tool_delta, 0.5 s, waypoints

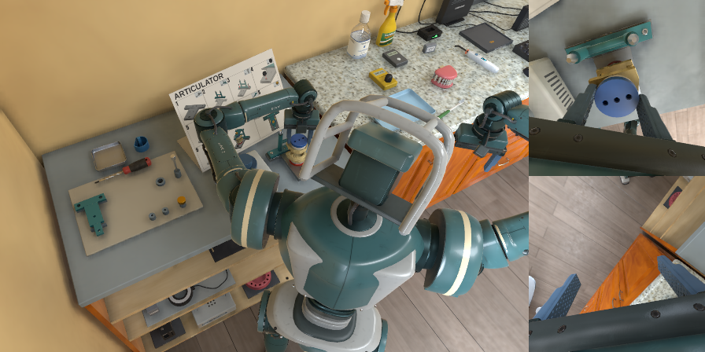R 556 831 673, 0 100 0, -97 0 25, 110. L 125 990 899, 0 100 0, 100 0 -3, 57. Base. Camera 1119, 0 80 60, 100 -1 0

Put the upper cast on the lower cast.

R500500500 L500501512500500501491 B500500500
